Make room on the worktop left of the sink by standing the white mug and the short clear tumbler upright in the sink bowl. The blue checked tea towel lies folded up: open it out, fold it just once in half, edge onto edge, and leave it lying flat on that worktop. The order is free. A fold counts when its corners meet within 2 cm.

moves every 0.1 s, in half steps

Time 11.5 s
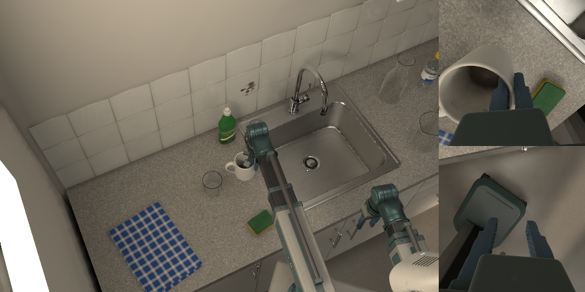C558 R629909417500600500598500519036e634846392 L532909476500600500595500467006e539846452

hold
hold
L524496505
L549496511
L576496518500500503500
L595496522
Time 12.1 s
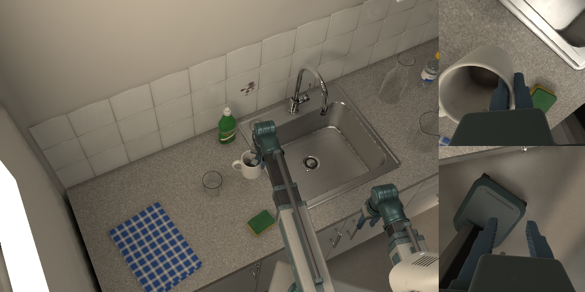C558 R629909417500600500598500519036e634846392 L541909479500600500595500468006e547846454

L602496522
L601496521
L600496522
L601496523
L601496523
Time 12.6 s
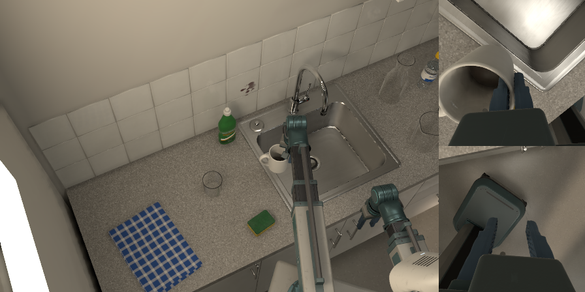C558 R629909417500600500598500519036e634846392 L568909485499600500595501468006e569846460

L602496522
L601496523
L599496524
L586496520
L569496513
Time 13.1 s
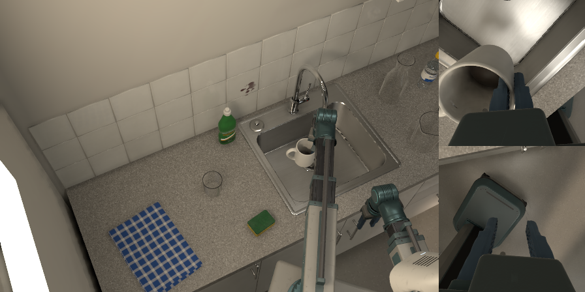C558 R629909417500600500598500519036e634846392 L594909492499600500595501468006e590846467

L550496506
L532496503502500501500
L516496502
hold
L500496497
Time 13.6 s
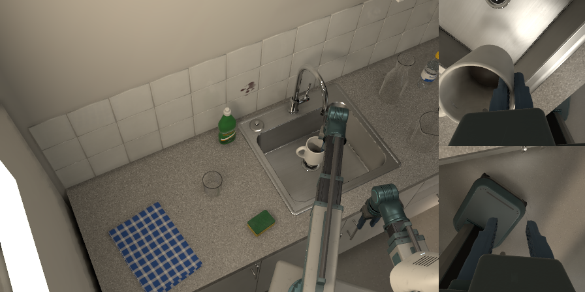C558 R629909417500600500598500519036e634846392 L601909493499600500595501468006e597846468

hold
hold
R500502497 L500500497
R500510497e500512500 L500508497e499512502
R500520497e500522500 L500518497e499522502
R500530497e501532498 L500528497e500532500
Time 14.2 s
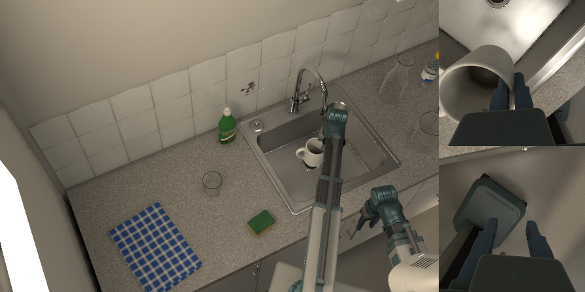C558 R629912417500600500598500519036e634848392 L601912493499600500595501468006e597848468

R501538496e501540498 L501536498e500540500
R501546496e501544498 L501542498e500544500
R501552498e500546500 L500550497e500546500
R501556498e500546500 L500554497e500546500
R500556497e500546500 L500554497e500546500
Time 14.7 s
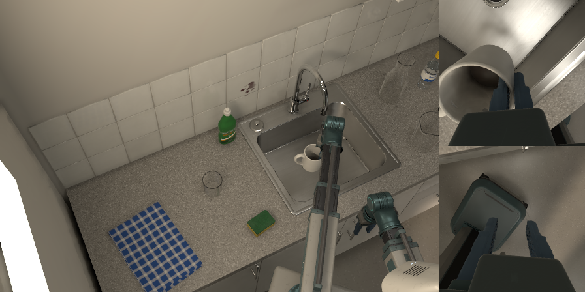C558 R629924417500600500598500519036e634860392 L601924493499600500595501468006e597860468

R500556497e500546500 L500552497e500546500
R500558497e500546500 L500554497e500546500
R500556497e500546500 L500554497e500546500
R500556497e500546500 L501552498e500546500
R501556498e500546500 L501552498e500546500
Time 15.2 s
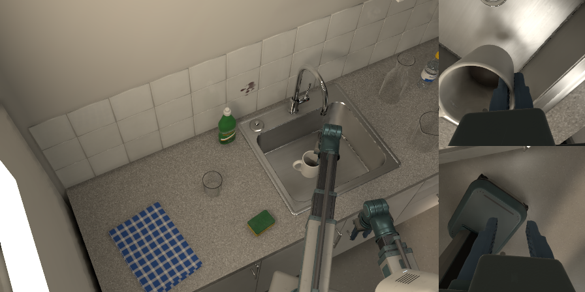C558 R629935417500600500598500519036e634872392 L601935493499600500595501468006e597872468

R501556498e500546500 L500552497e500546500
R500556497e500546500 L500552497e500546500
R500556497e500546500 L500554497e500546500
R500556497e500546500 L500552497e500546500
R501558498e500546500 L500556497e500546500
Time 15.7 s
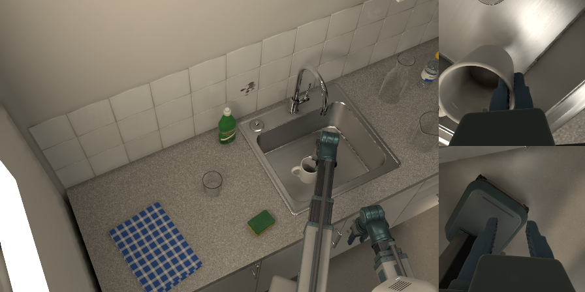C558 R629949417500600500598500519036e634885392 L601949493499600500595501468006e597885468

R500558497e500546500 L500554497e500546500
R500556497e500546500 L501554498e500546500
R500556497e500546500 L501554498e500546500
R501556498e500546500 L501554498e500546500
R501556498e500546500 L500554497e500546500
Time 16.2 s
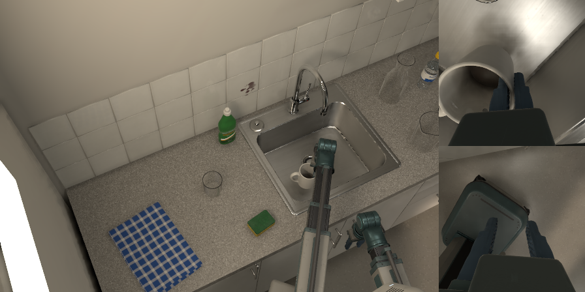C558 R629961417500600500598500519036e634897392 L601961493499600500595501468006e597897468

R500556497e500546500 L500554497e500546500
R500558497e500546500 L500554497e500546500
R500556497e500546500 L500552497e500546500
R501552498e500546500 L500550497e500546500
R501546498e500546500 L501544498e500546500
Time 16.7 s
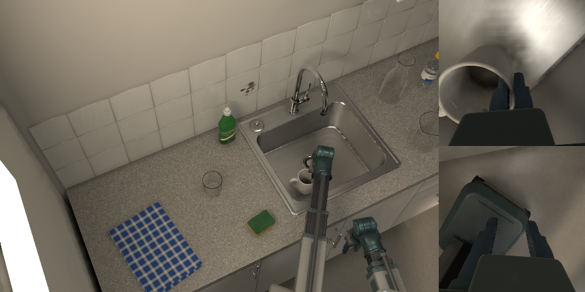C558 R629974417500600500598500519036e634910392 L601974493499600500595501468006e597910468

R501536498e500538500 L501534498e500538500
R500522497e500524500 L501520498e500524500
R500508497e500510500 L500506497e500510500
hold
hold
hold
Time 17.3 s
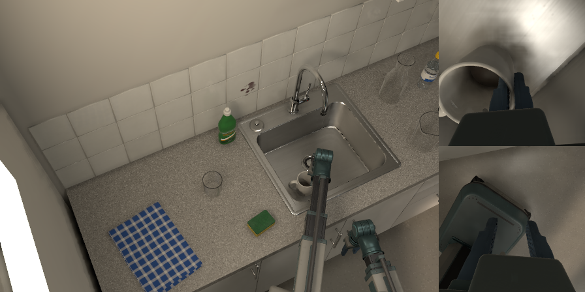C558 R629978417500600500598500519036e634916392 L601978493499600500595501468006e597916468

hold
R500500497
R500502497 L500498497
R500504497e500506500 L500502497e499506502
R500508497e500510500 L500504500e499510502
R501508498e500510500 L500506500e499510502
R501506498e500508500 L500504497e500508500
R501508498e500510500 L500504497e500510500
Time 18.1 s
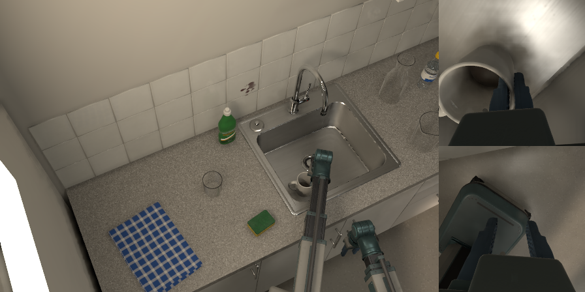C558 R629980417500600500598500519036e634917392 L601980493499600500595501468006e597917468

R500508497e500510500 L500506497e500510500
R501498498e500500500 L501496498e500500500
hold
hold
R500498497
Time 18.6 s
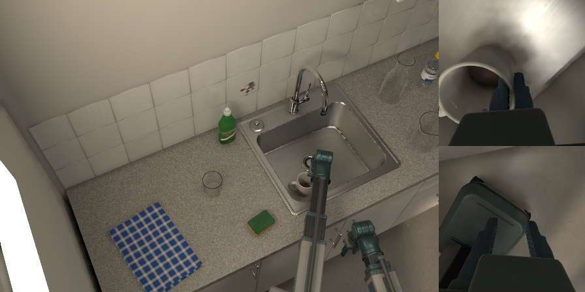C558 R629981417500600500598500519036e634918392 L601981493499600500595501468006e597918468

hold
L500496497500500500532
hold
hold
hold
hold
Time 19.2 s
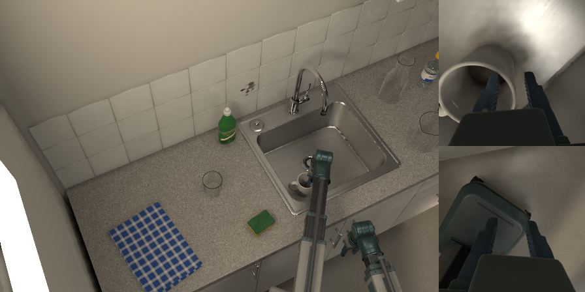C558 R629981417500600500598500519036e634918392 L601981493499600500595501468037e597918468

hold
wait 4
R500494497 L498494499
R500486497e500488500 L498486499e499488502
R500476500e500478500 L501474498e500478500
R500464500e499466502 L501464498e500466500
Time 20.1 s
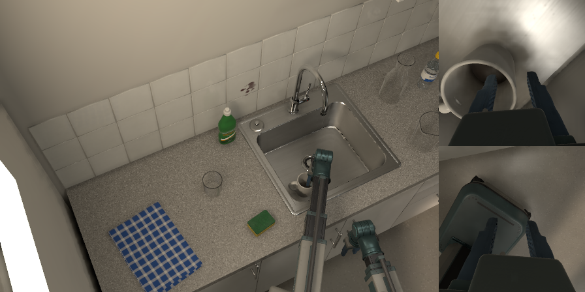C558 R629978417500600500598500519036e634916392 L601978493499600500595501468038e597916468

R501454498e500460500 L501454498e500460500
R500446497e500454500 L500446497e500454500
R500438497e500454500 L500438497e500454500
R500438497e500454500 L500438497e500454500
R501438498e500454500 L500438500e499454502
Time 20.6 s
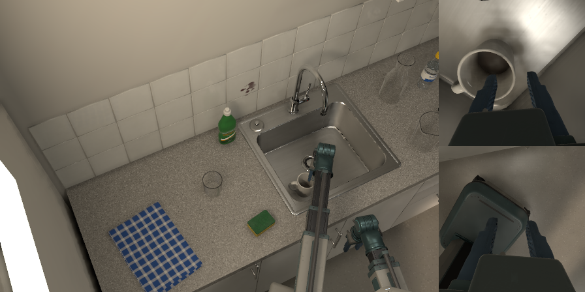C558 R629967417500600500598500519036e634904392 L601966493499600500595501468038e597904468

R501438498e500454500 L500438500e499454502
R501440498e500454500 L501438498e500454500
R500440497e500454500 L500440497e500454500
R498438499e500454500 L500436497e500454500
R498438499e500454500 L500438497e500454500
